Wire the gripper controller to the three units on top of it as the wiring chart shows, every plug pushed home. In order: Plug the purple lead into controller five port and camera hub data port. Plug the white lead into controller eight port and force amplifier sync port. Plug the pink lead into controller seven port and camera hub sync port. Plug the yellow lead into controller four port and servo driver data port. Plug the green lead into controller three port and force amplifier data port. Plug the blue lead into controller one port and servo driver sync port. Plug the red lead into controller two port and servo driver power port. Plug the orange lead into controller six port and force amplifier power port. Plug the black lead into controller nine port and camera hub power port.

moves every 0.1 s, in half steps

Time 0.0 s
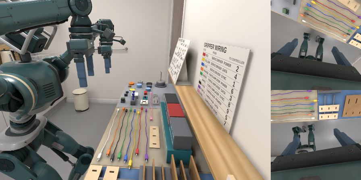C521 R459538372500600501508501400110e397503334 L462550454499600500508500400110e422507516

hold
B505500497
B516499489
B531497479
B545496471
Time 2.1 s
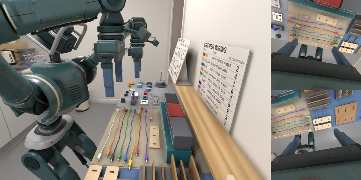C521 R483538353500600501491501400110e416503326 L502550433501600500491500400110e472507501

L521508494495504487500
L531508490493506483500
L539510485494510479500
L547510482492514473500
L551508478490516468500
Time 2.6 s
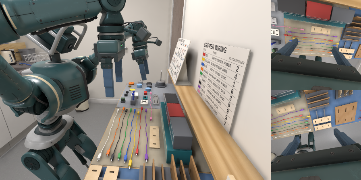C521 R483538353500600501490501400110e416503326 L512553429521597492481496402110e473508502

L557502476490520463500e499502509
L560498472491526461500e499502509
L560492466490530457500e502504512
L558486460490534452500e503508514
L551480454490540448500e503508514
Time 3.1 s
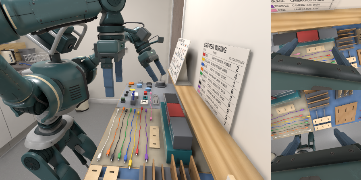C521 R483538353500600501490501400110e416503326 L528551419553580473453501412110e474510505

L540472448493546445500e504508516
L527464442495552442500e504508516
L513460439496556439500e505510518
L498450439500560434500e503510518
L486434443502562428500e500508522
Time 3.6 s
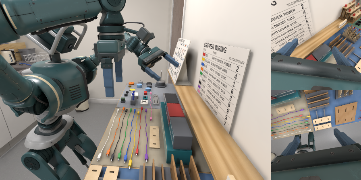C521 R483538353500600501491501400110e416503326 L533541405566547441425532441110e475512509

L473424453504562423500e497506525
L457428461509562419500e497506525
L441438469512562416500e496506527
L426458475517562416500
L412480485521564417500
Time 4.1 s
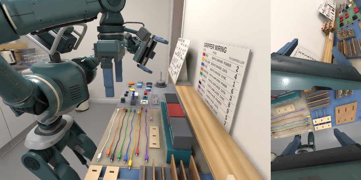C521 R483538353500600501491501400110e416503326 L519524394541512410452587490110e474513515

L404502496524564418500
L400528509526564417500e497510525
L404550522531564419500e499512524
L414570538534564422500
L427588554537564425500
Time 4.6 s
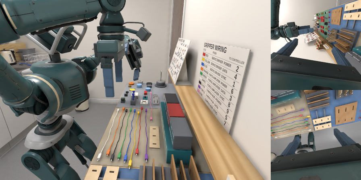C521 R483538353500600501491501400110e416503326 L491536400489529405541588523110e472515522

L441598570539562429500e493508522
L457602583541560435500e493510522
L476602593543556440500e495508519
L492596602545554444500e494506517
L506588609547550450500e493504516
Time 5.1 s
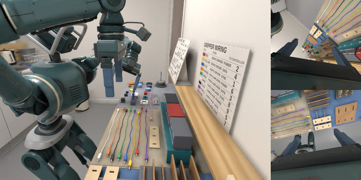C521 R483538353500600501491501400110e416503326 L483561422474570434589544513110e470517529

L518578613549546455500e493504516
L528564611549542460500e494504513
L532552610548538464500e495504510
L535536607546534469500e495504510
L537524600544528474500e495504508
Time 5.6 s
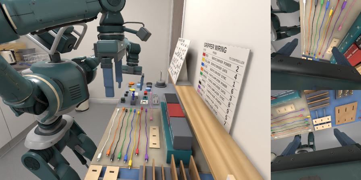C521 R483538353500600501491501400110e416503326 L491578456490598484598507483110e468519533

L536516593543524477500e497504508
L533508584540520480500e497502508
L528502573535516484500e496502506
L527498563530512488500e498502505
L522494551526508490500e498502505
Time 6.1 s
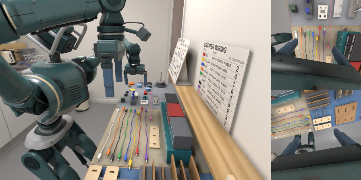C521 R483538353500600501491501400110e416503326 L500579477506598517595500468110e467520536

L516494541521506492500e497500503
L510494531515504494500e497500503
L507494519509502496500e499500503
L504498509506502498500
hold
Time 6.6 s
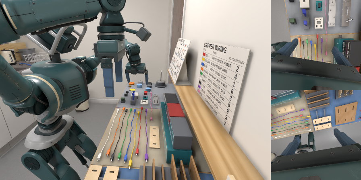C521 R483538353500600501491501400110e416503326 L502578483510596527594500465110e466520537

hold
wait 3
R499500496500502500500
R496498491501504497500
R494498485501508497500
R492498479501514497500
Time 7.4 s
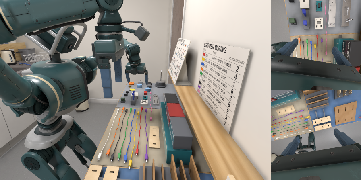C521 R483538352501600501488501401110e414503325 L502578483510596527594500465110e466520537

R487498473502518495500e472506489
R485498467504520494500e464508486
R481500462504522494500e465514481
R480504459506526493500e460520479
R479506457508528493500e457526478
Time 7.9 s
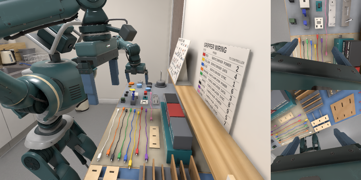C521 R478538342507600504467506406110e405507321 L502578483510596527594500465110e466520537

R476508456510530492500e456530476
R474514456510530492500e456536474
R475518458512532493500e458542474
R477524462515532494500e460548475
R481530467517532493500e464554473
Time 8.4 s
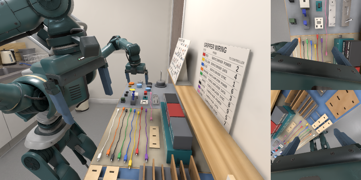C521 R472542331516598511444518419110e394518313 L502578483510596527594500465110e466520537

R484534474519530495500e468558474
R488538481522528496500e477562475
R496540491523526498500e486566475
R503542501521524498500e496564478
R509542512521520498500e505566479
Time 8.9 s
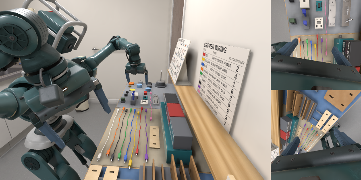C521 R469554327526593526425536445110e388536306 L502578483510596527594500465110e466520537

R516540524522516500500e516564481
R523540532520512503500e530566482
R530548538513506506500e543564483
R532556543507500506500e553556486
R535558551501496508500e562550493
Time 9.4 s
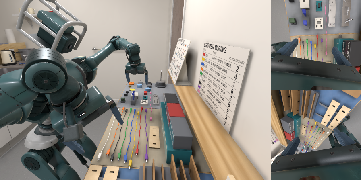C521 R476567336526589538419541457110e397553302 L502578483510596527594500465110e466520537

R538550558495492508500e574540497 Le500498500
R538542565490488506500e579526499
R539536573484486504500e586516505
R534528571482488503500e581502509
R528520566480488499500e574490514
